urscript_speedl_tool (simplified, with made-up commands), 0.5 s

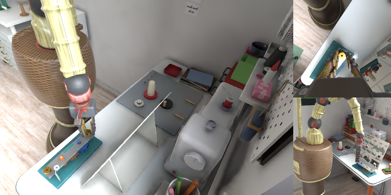R -198 715 483, 0 100 0, 100 0 9, 26. Base. Camera 1542, 6 71 70, 100 -8 0

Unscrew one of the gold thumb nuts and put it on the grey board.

speedl(in_tool([-0.001, -0.001, 0.000, 0.00, 0.00, 2.03]), a=5)
rq_move(196)
set_base([0.000, 0.000, 0.000])
